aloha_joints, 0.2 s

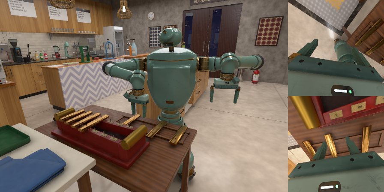R joints 107 34 -98 94 124 -102 112, 545 -160 166, 0 -1 -100, -34 -94 1, 61. L joints 116 62 -94 113 138 -116 90, 467 299 242, -1 0 -100, 0 -100 0, 110. Torso joints 230. Base. Camera 1352 42 555, -93 -20 -32, -20 98 -3
[2.016, 1.090, -1.638, 1.978, 2.403, -2.028, 1.568, 1.00, 1.859, 0.589, -1.702, 1.638, 2.168, -1.788, 1.949, 0.55, 0.230, 0.000, 0.000, 0.000]

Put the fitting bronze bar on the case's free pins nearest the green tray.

[2.017, 1.090, -1.637, 1.978, 2.403, -2.028, 1.568, 1.00, 1.840, 0.468, -1.718, 1.628, 2.139, -1.744, 2.039, 0.55, 0.230, 0.000, 0.000, 0.000]
